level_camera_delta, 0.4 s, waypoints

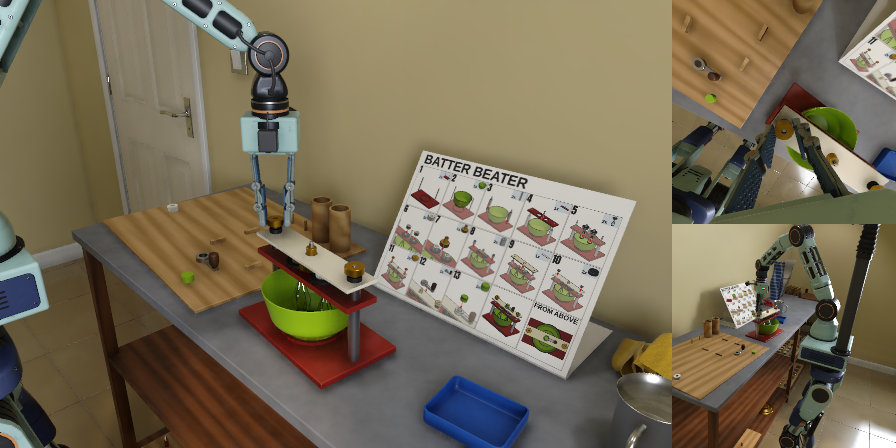R -111 362 904, 0 100 0, 100 0 -2, 31. Base. Camera 559, 0 39 92, 100 0 0

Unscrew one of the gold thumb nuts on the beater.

R501500500500396500469 B500500500
